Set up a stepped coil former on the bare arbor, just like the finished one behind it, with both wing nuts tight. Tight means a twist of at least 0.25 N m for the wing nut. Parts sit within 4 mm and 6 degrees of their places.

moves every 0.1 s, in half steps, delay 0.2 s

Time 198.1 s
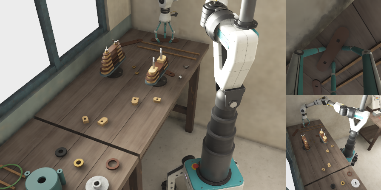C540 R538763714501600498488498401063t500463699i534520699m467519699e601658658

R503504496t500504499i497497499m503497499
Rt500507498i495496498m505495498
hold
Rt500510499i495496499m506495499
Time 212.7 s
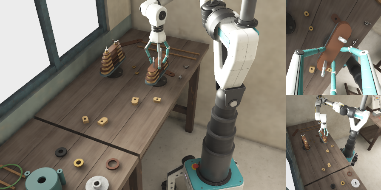C540 R522734597505600501590496456057t500463699i529518699m471518700e579647660

Rt500498500i502501500m498500500
Rt500498500i503501500m497501500
Rt500494500i507503500m493503500
Rt500495500i507502500m491504500
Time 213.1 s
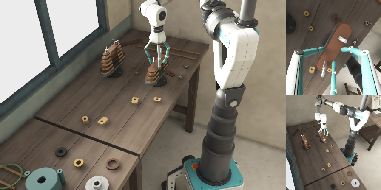C540 R522734597505600501590496456061t500461699i530520699m470519700e579647660

Rt500497500m494502500
Rm498500500
hold
hold
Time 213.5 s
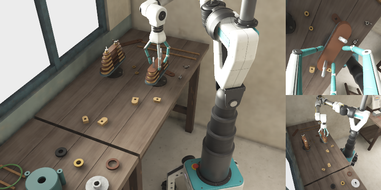C540 R522734597505600501590496456075t500456699i537522699m461523700e579647660

R504490498
R503476496
R497446490500498500500
R488418479500492500500
R467402456498476501500
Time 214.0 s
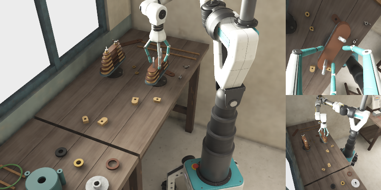C540 R522731597504600501590497457075t500456699i538522699m461522700e580647660

R448406432498460501500t500503500i498499500m503499500
R429436406498446501500t500508500i493496500m508496500
R418472389500438500500t500501500i498499500m502499500
R412520381501434502500t500506499i492495499m507496499e324518442
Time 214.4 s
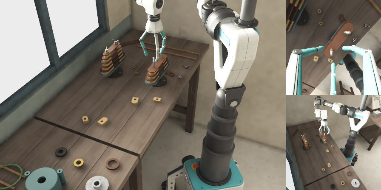C540 R515715589503600501596497472072t500458699i537521699m463521700e570648659

R411558379499434503500t500502500i498499500m502499500
R417590387499440503500t500505500i496498500m504497500
R429610401497448504500t500500501i500500501m501500500
R451622428499464503500t500505499i493496499m507496499
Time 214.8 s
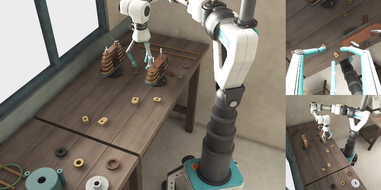C540 R499719568503600502599497512059t500464699i530518699m469518699e537652648

R474622457497478504500t500502500i499499500m502499500
R492620479t500504499i496498499m504498499
R501610493t500500501i502501501m498501501e502532495
R503584496
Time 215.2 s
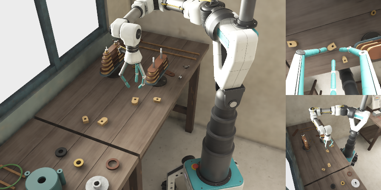C540 R490740555502600502594497533050t500467699i527516699m473515699e521660637

R501554497
R501526497
hold
hold
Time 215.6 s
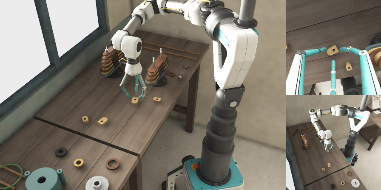C540 R490754554501600502594498534052t500467700i528516700m472516700e520665636

hold
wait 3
R502516499
R500530500
R500538500
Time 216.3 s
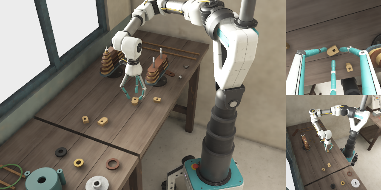C540 R490754554501600501594499534052t500467700i528516700m472516700e520665636

R500536500
R500528500
R500520500
R502512499
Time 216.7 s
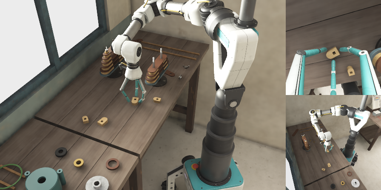C540 R489760555501600501594498534052t500467700i528516700m472516700e520667635

hold
hold
Rt500503500i497498500m503498500
Rt500509500i492495500m508495500
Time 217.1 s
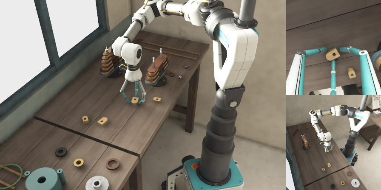C540 R489762555501600501594499534052t500467700i528516700m472516700e520668635

Rt500513500i489494500m511494500
Rt500508500i494497500m506497500
Rt500504498i495497498m506496498
Rt500504497i494496497m508494496
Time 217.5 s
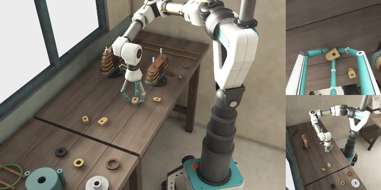C540 R489762555501600501594499534035t500477700i520512700m479513700e520668635

Rt500504498m507494497
Rt500505499i497499499
R502500499i499501500m504494498
R504492498
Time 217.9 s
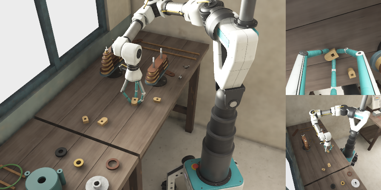C540 R489762555501600501594499534031t500476699i517509698m481513699e520668635

R504484500t500504499i501500500m503494498
R502474499i501500501m502494499
R501466497t500503500i499499500m503494499
R501458497502498499500
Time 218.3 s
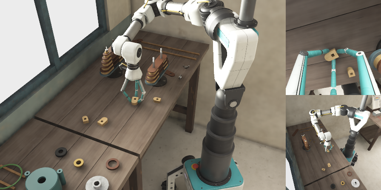C540 R489760555501600501594499534031t500477699i517510698m480512699e520668635

R501456497t500504499
R503470496
R504486498
hold
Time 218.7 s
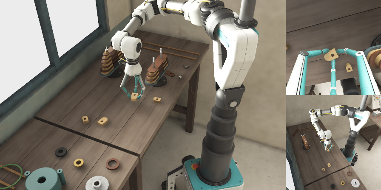C540 R489753555501600502594498534031t500476699i516510698m479512699e520666636

hold
hold
R501492497
R501480497
R504452498
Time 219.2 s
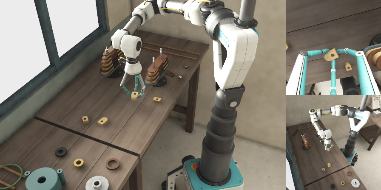C540 R489752555501600502594498534031t500477699i516510698m479512699e520665636

R506424504500502500500
R518402518500504500500e528454531
R533392540500508500500
R554388569500514500500
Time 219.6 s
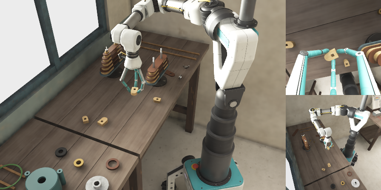C540 R490742555501600502594498534031t500477699i516510698m479512699e521663637

R571388594498520501500
R583396609498524501500
R591410611500524500500
R584440601500522500500i499499499m506495498
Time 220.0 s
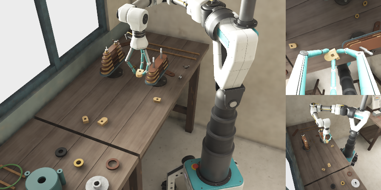C540 R499722569500600501597500525031t500477699i516510698m479512699e534654647

R572470587500518500500i498499499m506494498
R549496558501512497500t500505499
R529508532501506497500t500503499i501500500m504495498
R512510510
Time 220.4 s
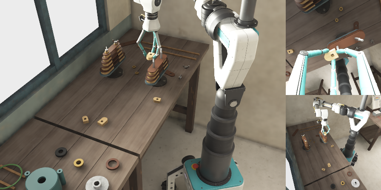C540 R513712587499600500599501512031t500477699i516509698m480512699e563649658

hold
R504504498t500504499i499500500m504495499
hold
hold
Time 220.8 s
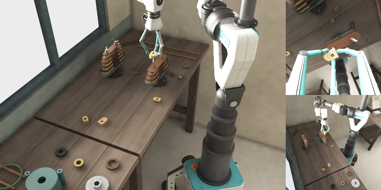C540 R515713590500600500599500510032t500476699i517509698m480512699e571648659

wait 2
R503504496500502500500
R503506496
R503512496
R503516496
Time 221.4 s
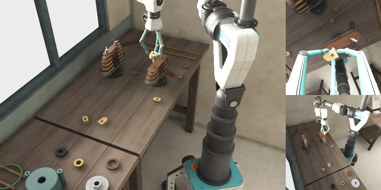C540 R515714590500600500599500510031t500476699i516510698m480512699e571648659

R503518496
R503520496
R503524496
R504528498
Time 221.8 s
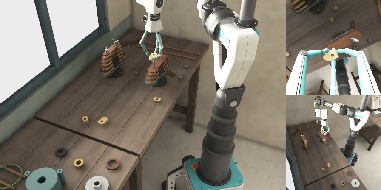C540 R515716590501600500600499510031t500476699i516510698m480512699e571648659

R504530498
R501532497
R501542497
R501552497
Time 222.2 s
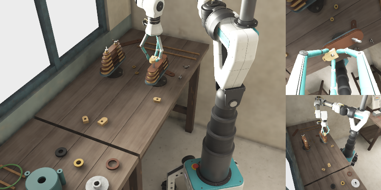C540 R515721589501600500600499510031t500476699i516510698m480512699e571648659

R501548497
R503536496t500503500m503496499
R503520496t500501500m501499500
Rt500499500i501500500m499500500
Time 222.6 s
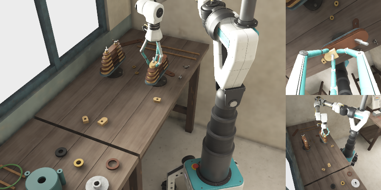C540 R515729590501600500600499510031t500476699i516510698m480512699e570649659

Rt500498500i501501500m499500500
Rt500498500i502501500m498500500
Rt500498500i503502500m498501500
Rt500495500i506503500m496502500
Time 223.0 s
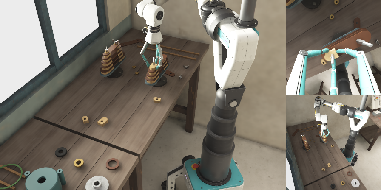C540 R515731589501600500600499510034t500475699i517510698m479513699e570649659

Rt500496500i507504501m496502500
hold
Ri503502501
hold
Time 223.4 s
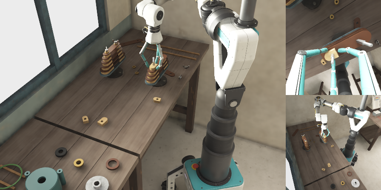C540 R515731589501600500600499510044t500470699i523513698m475515700e570649659

hold
R502492499i501500500
R502478499
R501448497
R499422494500498500500
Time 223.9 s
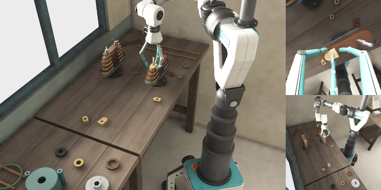C540 R515731589501600500600499510048t500470699i526515699m474515700e570649659

R484408477500494500500
R467412456500486500500
R440438429502478499500
R422466409502470499500t500498500i502501500m498501500e348510459
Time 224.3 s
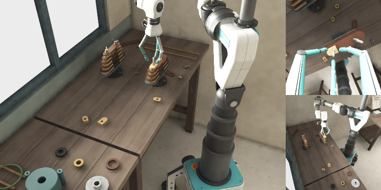C540 R514719588500600500599500511048t500470699i527515699m474515700e569648659

R410486395502466499500e338506444
R405496389500464500500t500498500
R404508387501464502500
R405522384501462502500
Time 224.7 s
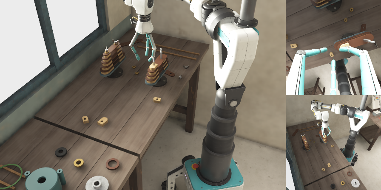C540 R501710574501600500596499527051t500468699i528516699m472516700e543650651

R404550387501462502500
R403578390501462502500
R403600390499464503500
R405610389499464503500e421540399
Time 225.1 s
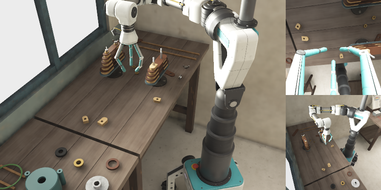C540 R484713553501600501587498549052t500467699i528516699m472516700e517652634

R406612390499464503500
R408614396499464503500
R415612404499466503500
R427608416499470503500
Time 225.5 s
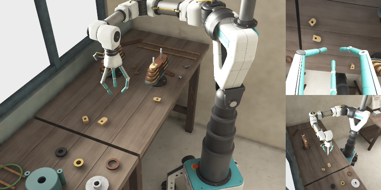C540 R466732533502600502574497567052t500467699i528516699m472516700e501660614

R449580438500480504500
R470552466500488504500
R489524487
R496510497
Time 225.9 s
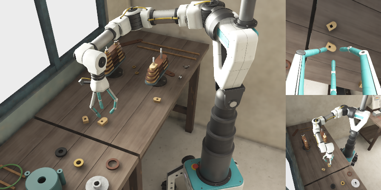C540 R452750517502600503560497580052t500467699i528516699m472516700e493668595

hold
hold
hold
hold
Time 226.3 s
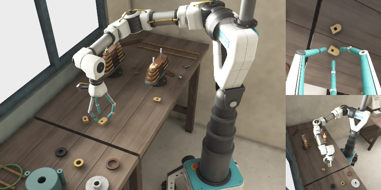C540 R450753515500600502558498581052t500467699i528516699m472516700e492669593

hold
R501518497
R502534495
R502544495
R500542496
R499534498
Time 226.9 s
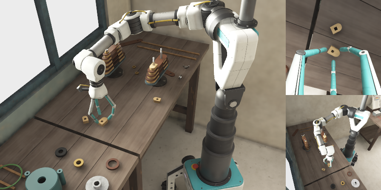C540 R450757515500600502558498581052t500467699i528516699m472516700e493671592

R500524500
R502514499
hold
hold
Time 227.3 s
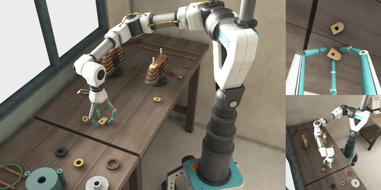C540 R450762514500600502558498581052t500467699i528516699m472516700e493674591

Rt500502500i498499500m502499500
Rt500508500i493496500m507496500
Rt500512500i490494500m510494500
Rt500512500i490494500m510494500
Rt500502499i497498499m503498499
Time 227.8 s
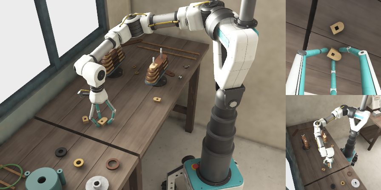C540 R450763514500600502558498581042t500473699i524514699m476514699e493674591

Rt500502498i493497497m507496497
Rm507497497
Rm506498499
Rt500502500i494498499m506498499
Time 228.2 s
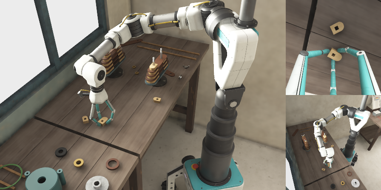C540 R450763515500600502558498581032t500479698i521511699m479511699e493674591

R502492499
R502484499
R502472499
R502466499
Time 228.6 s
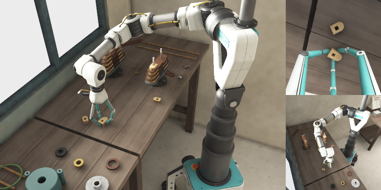C540 R450762515500600502558498581032t500479698i521511699m479511699e493674591

R502458499
R502456499
R502468499
hold
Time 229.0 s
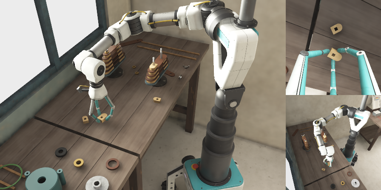C540 R450756515500600502558498581032t500479698i521511699m479511699e493671592

hold
hold
R509492505
R516478514
R537446540500498500500
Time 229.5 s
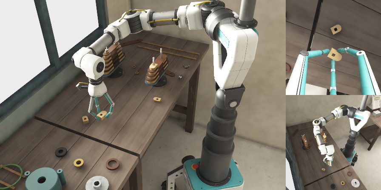C540 R450753515500600502558498581032t500479698i521511699m479511699e492669593

R560416566
R583392595500496500500
R595382611500494500500m507499499
R599382618500492500500
